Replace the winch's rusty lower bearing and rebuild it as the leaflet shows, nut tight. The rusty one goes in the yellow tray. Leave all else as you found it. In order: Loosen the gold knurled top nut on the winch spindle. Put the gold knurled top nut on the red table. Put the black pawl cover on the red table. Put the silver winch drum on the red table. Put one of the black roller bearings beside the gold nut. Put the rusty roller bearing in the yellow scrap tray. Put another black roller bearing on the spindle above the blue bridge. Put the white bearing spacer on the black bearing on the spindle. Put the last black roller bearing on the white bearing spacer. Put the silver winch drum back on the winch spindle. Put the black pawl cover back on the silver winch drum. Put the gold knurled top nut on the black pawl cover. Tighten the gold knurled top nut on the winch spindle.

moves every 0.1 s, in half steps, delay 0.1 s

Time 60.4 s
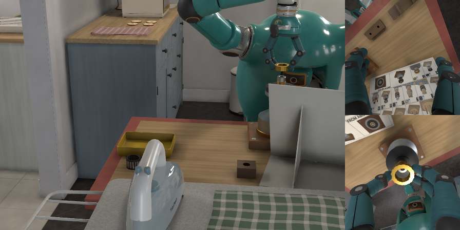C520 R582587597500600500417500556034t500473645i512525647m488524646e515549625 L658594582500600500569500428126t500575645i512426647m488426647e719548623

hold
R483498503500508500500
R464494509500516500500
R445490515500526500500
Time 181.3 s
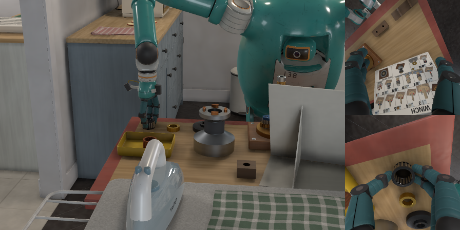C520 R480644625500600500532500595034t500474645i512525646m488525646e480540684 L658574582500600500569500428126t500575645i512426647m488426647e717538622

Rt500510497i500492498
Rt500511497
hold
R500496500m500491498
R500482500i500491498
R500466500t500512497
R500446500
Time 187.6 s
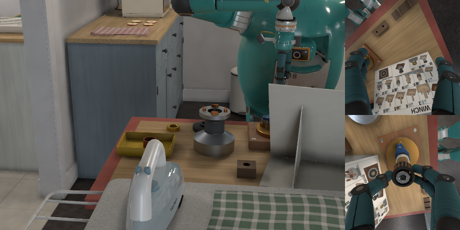C520 R582599597500600500532500595034t500474645i512525646m488525646e510543618 L658574582500600500569500428126t500575645i512426647m488426647e717538622

R500510500
R500510500
R500508500
R500508500
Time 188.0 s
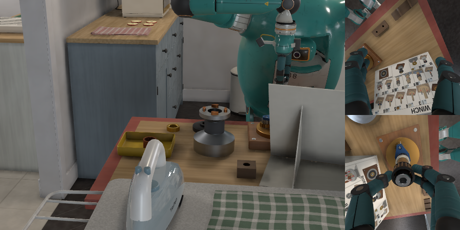C520 R582601597500600500532500595034t500474645i512525646m488525646e510545618 L658574582500600500569500428126t500575645i512426647m488426647e717538622

R500510500
R500510500
R500510500
R500510500
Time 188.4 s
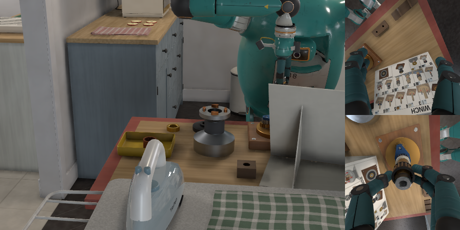C520 R582603597500600500532500595034t500474645i512525646m488525646e510546618 L658574582500600500569500428126t500575645i512426647m488426647e717538622

R501510498
R501508498
R500508500
R500510500
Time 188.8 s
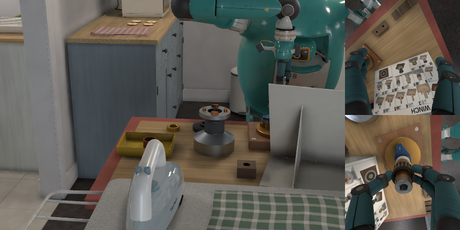C520 R582605597500600500532500595034t500474645i512525646m488525646e510547617 L658574582500600500569500428126t500575645i512426647m488426647e717538622

R500510500
R500510500
R499510502e499498502
R499510502
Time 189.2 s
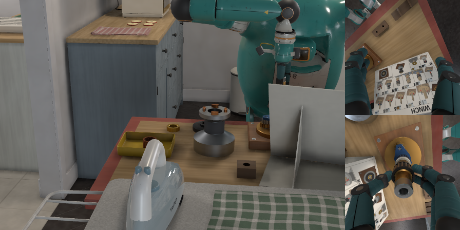C520 R582607597500600500532500595034t500474645i512525646m488525646e510548617 L658574582500600500569500428126t500575645i512426647m488426647e717538622

R500508500
R500510500
R500510500
R500510500
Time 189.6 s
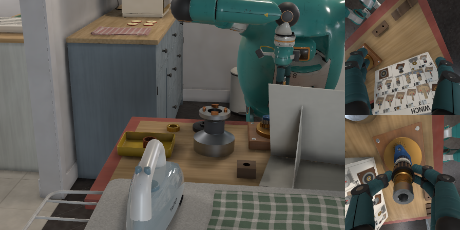C520 R582610597500600500532500595034t500474645i512525646m488525646e510548617 L658574582500600500569500428126t500575645i512426647m488426647e717538622

R502510501
R500508500
R500508500
R500510500
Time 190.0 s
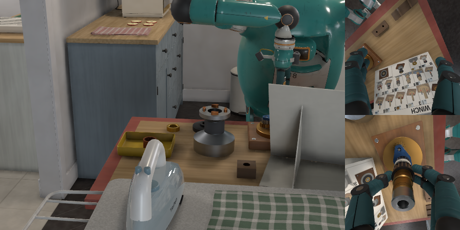C520 R582612597500600500532500595034t500474645i512525646m488525646e510549617 L658574582500600500569500428126t500575645i512426647m488426647e717538622

R500510500
R500508500
R500506500
R500506500
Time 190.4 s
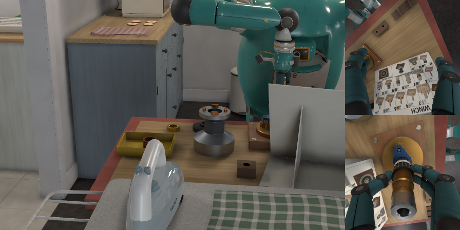C520 R582614597500600500532500595034t500474645i512525646m488525646e510550617 L658574582500600500569500428126t500575645i512426647m488426647e717538622

hold
R500500500
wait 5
Rt500511497i500491498m500492499
Rt500505499i500496499m500497500
Rt500499500i500501500m500501500
Rt500498500i500502500m500502500
Rt500497500i500503500m500503500
Rt500496500i500504500m500504500
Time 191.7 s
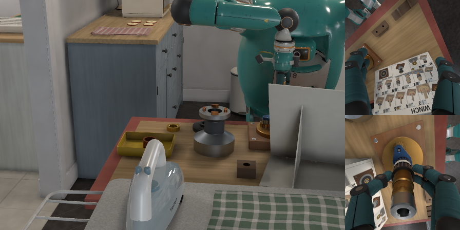C520 R582614597500600500532500595038t500472645i512527646m488527647e510550617 L658574582500600500569500428126t500575645i512426647m488426647e717538622

Rt500492500i500508500m500508500
Rt500493500
Rt500495500
hold
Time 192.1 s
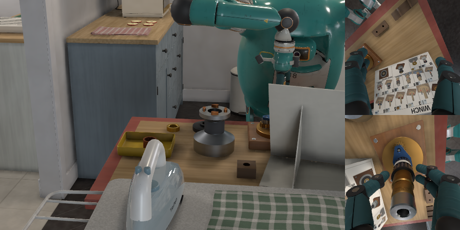C520 R582614597500600500532500595052t500465645i512534646m488534647e510550617 L658574582500600500569500428126t500575645i512426647m488426647e717538622

hold
Rm500501500
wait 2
R500484500t500493500i500507501m500507500
R500466500t500485500i500515501m500515500
R497446500t500478500i500522500m500522500
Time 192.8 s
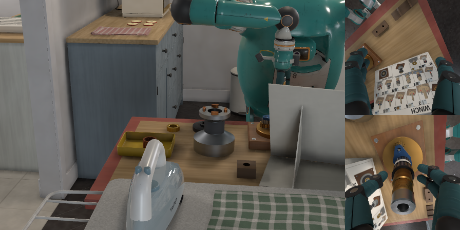C520 R582611597500600500532500595062t500460646i512539647m488539647e510550617 L658574582500600500569500428126t500575645i512426647m488426647e717538622

R492434501t500481500i500520500m500520500
R477436508t500487499i500513499
R464444513
R453454511t500498500
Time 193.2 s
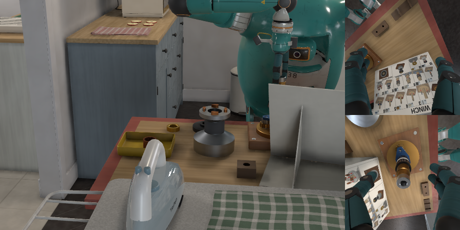C520 R579598598500600499532500595105t500439645i512560647m488560647e508544620 L658574582500600500569500428126t500575645i512426647m488426647e717538622

R448464505
R441484493e464490541
R436506479
R434514473
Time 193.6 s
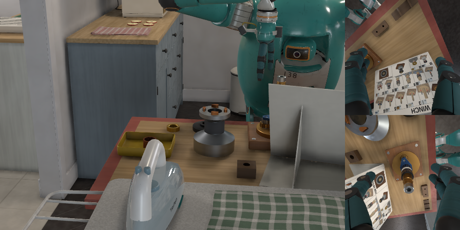C520 R567592598500600499532500595107t500437645i512562646m488561647e500541628 L658574582500600500569500428126t500575645i512426647m488426647e717538622

R433514470
R433512470
R432512471
R435514471
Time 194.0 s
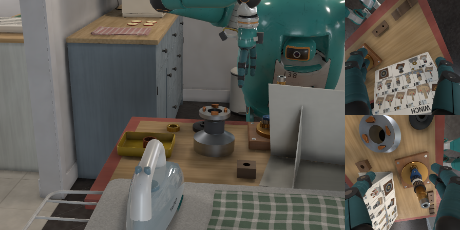C520 R552595591500600500532500595107t500437646i512562646m488561647e493543636 L658574582500600500569500428126t500575645i512426647m488426647e717538622

R436518472
R439528476
R442538478
R449548481
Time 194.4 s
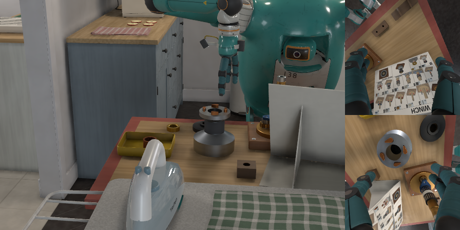C520 R538600585500600500532500595107t500437646i512562646m488561647e489545641 L658574582500600500569500428126t500575645i512426647m488426647e717538622

R460552487
R476548493e495508507
R491536499e500500503
R500518500
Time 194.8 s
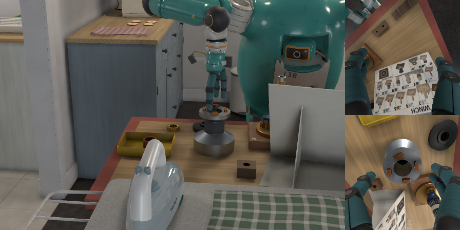C520 R531611583500600500532500595107t500437646i512562646m488561647e487548643 L658574582500600500570500428126t500575645i512426647m488426647e717538622

R502506501
hold
hold
R500504500t500503500i500497500m500497499
R500510500t500504501i500497501m500499500
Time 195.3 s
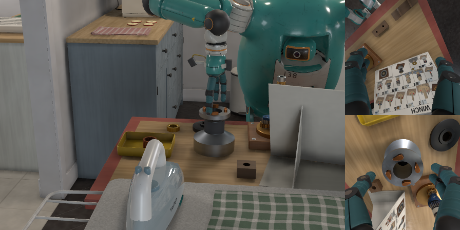C520 R531612583500600500532500595107t500437646i512562646m488561647e487548644 L658574582500600500569500428126t500575645i512426647m488426647e717538622

R500514500t500509501i500494501m500496501
R500516500t500502500i500498500m500499500
R500518500t500505500i500495500m500494500
R500518500t500497499i500501499m500500499
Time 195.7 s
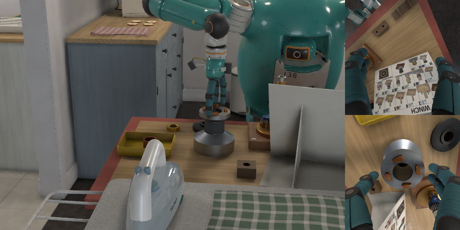C520 R531615583500600500532500595096t500444646i512557647m488558647e487548643 L658574582500600500569500428126t500575645i512426647m488426647e717538622

R501516498i500502500
R501510498
R500504500
hold
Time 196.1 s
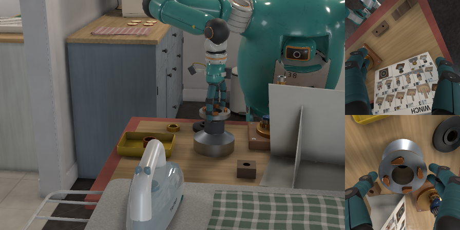C520 R531618583500600500532500595099t500441645i512558647m488557647e487550643 L658574582500600500569500428126t500575645i512426647m488426647e717538622

hold
R500500500t500506500i500496500m500495500
hold
Ri500496500m500494500
Ri500496500m500494500
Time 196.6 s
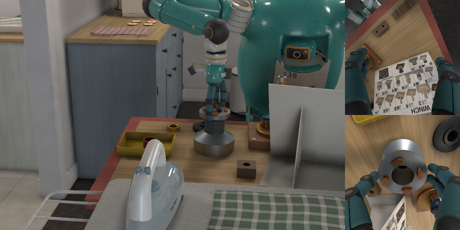C520 R531619583500600500532500595091t500446645i512555647m488553646e487550643 L658574582500600500569500428126t500575645i512426647m488426647e717538622

Ri500495500m500494500
Rt500497500m500499500
Ri500495500
Rt500501500i500499500m500498500
Rt500513500i500491500m500489500
Rt500526499i500482500m500480500
Rt500532496i500475498m500474498
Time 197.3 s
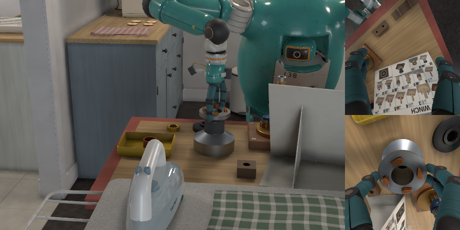C520 R531619583500600500532500595086t500448645i512550647m488551646e487550643 L658574582500600500569500428126t500575645i512426647m488426647e717538622

Rm500474498
Rt500532496i500474498m500472498
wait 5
R500490500
R500476500
R500456500
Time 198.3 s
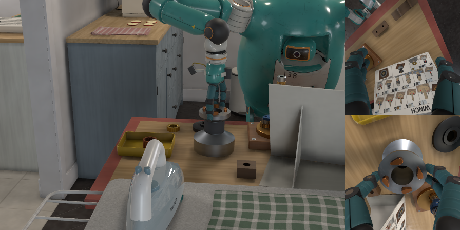C520 R531618583500600500532500595084t500448645i512549647m488549647e487549643 L658574582500600500569500428126t500575645i512426647m488426647e717538622

R499440502
R499430502
R502430501
R502438501
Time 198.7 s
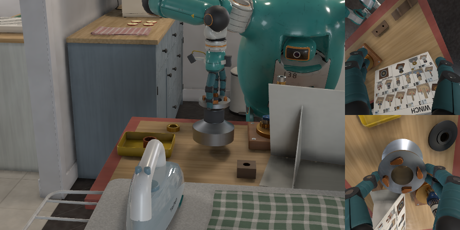C520 R531608583500600500532500595084t500448645i512549647m488549647e487547644 L658574582500600500569500428126t500575645i512426647m488426647e717538622

R503440502
R503438502
R505438503
R508440503
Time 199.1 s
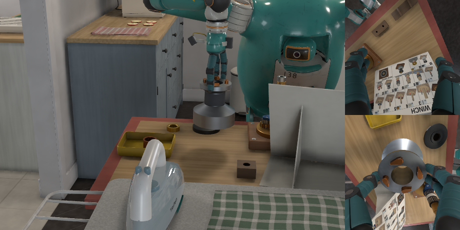C520 R531595584500600500532500595084t500448645i512548647m488549647e488544644 L658574582500600500569500428126t500575645i512426647m488426647e717538622

R512440501
R512438501
R513438502e510482493
R518446506e511482491
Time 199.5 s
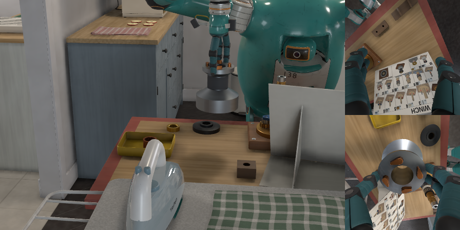C520 R533583584500600500532500595084t500448645i512548647m488549647e490541643 L658574582500600500569500428126t500575645i512426647m488426647e717538622

R526452509e515482486
R535456510
R540456509
R542456510
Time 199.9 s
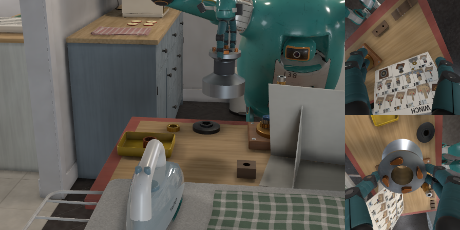C520 R538573585500600500532500595084t500448645i512548647m488549647e493538640 L658574582500600500569500428126t500575645i512426647m488426647e717538622

R542456510
R541458512
R541462512
R544470511e523478485
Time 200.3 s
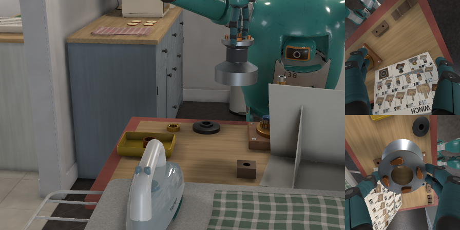C520 R547564588500600500532500595084t500448645i512548647m488549647e497535635 L658574582500600500569500428126t500575645i512426647m488426647e717538622

R546478511e523474489
R550486513e523476489
R551492514e523484485
R553496515e523490482
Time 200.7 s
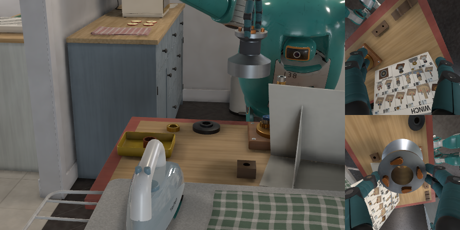C520 R557560590500600500532500595084t500448645i512548647m488549647e502530632 L658574582500600500569500428126t500575645i512426647m488426647e717538622

R554496517e524492480
R557494516e531488478
R556494515e531490478
R556494515e533490477
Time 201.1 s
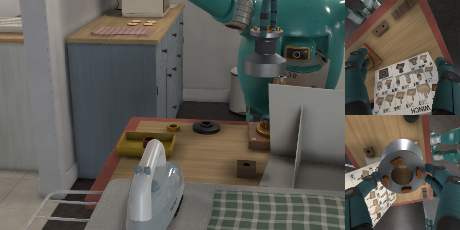C520 R569561593500600500532500595084t500448645i512548647m488549647e508528628 L658574582500600500569500428126t500575645i512426647m488426647e717538622

R554494514e531490480
R544494511e529490484
R530490509e520488492
R514492508e508492499
